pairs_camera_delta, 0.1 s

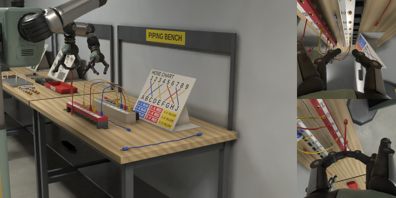R -430 -160 2298, -1 98 22, -98 4 -19, 0, tips 0 -11 129, 23 89 140, 0 5 131, -23 78 145. L -291 -164 2539, 27 87 -41, 91 -8 41, 28, tips 0 23 145, 23 -102 129, 0 -22 147, -23 -102 129. Base. Camera 608, 0 -98 -21

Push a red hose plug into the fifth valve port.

R: thumb thumb_x=+0 thumb_y=+4 thumb_z=-2 index index_x=+0 index_y=+1 index_z=+0 middle middle_x=+0 middle_y=-7 middle_z=-4 ring ring_x=+0 ring_y=+0 ring_z=+0 | L: position x=+0 y=+0 z=+0 grip=-1 thumb thumb_x=+0 thumb_y=+0 thumb_z=+0 index index_x=+0 index_y=+0 index_z=+0 middle middle_x=+0 middle_y=+0 middle_z=+0 ring ring_x=+0 ring_y=+0 ring_z=+0 | base forward=+0 left=+0 turn_left=+0.0
